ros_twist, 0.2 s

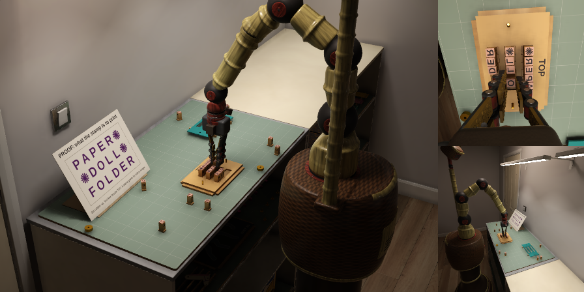R 467 23 987, -1 0 -100, 100 -2 -1, 15. Base. Camera -510 1759 2228, 42 -75 -51, -87 -49 0

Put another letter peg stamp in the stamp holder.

twist: {linear: {x: 0.001, y: -0.005, z: 0.000}, angular: {x: 0.00, y: 0.00, z: 0.00}}
gripper: {position: 0.010}
cmd_vel: {linear: {x: 0.000, y: 0.000}, angular: {z: 0.00}}
